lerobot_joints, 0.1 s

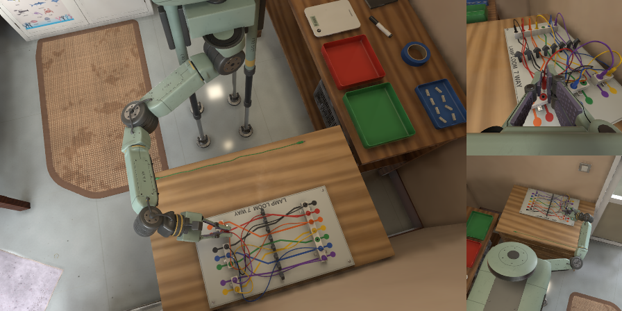R joints 75 77 -76 80 -50 76 -69, 783 -148 92, 30 81 -50, 94 -35 0, 8. Torso joints 590. Base. Camera 851 -136 1038, -31 8 -95, 26 96 0
{"j1.pos": 74.6, "j2.pos": 77.0, "j3.pos": -76.3, "j4.pos": 80.3, "j5.pos": -50.0, "j6.pos": 76.1, "j7.pos": -68.7, "grip.pos": 6, "t1.pos": 589.5, "forward.pos": 0.0, "left.pos": 0.0, "turn_left.pos": 0.0}

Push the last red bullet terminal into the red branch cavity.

{"j1.pos": 74.7, "j2.pos": 76.2, "j3.pos": -76.9, "j4.pos": 80.2, "j5.pos": -50.5, "j6.pos": 76.1, "j7.pos": -69.4, "grip.pos": 0, "t1.pos": 589.6, "forward.pos": 0.0, "left.pos": 0.0, "turn_left.pos": 0.0}
